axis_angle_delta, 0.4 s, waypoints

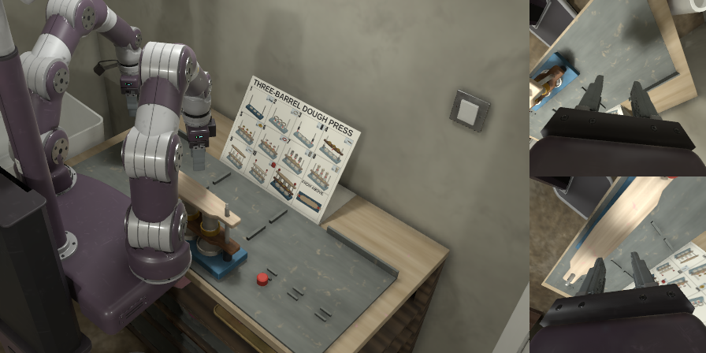R 368 -4 274, -1 1 -100, 64 77 1, 46. L 456 330 241, -1 0 -100, 79 62 -1, 50. Base. Camera -467 -836 1226, 61 45 -65, 62 -78 4

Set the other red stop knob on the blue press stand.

right position: 1.2 -11.3 -1.0; rotation: -0.03 -0.03 1.00 14.2
left position: 0.0 0.0 0.0
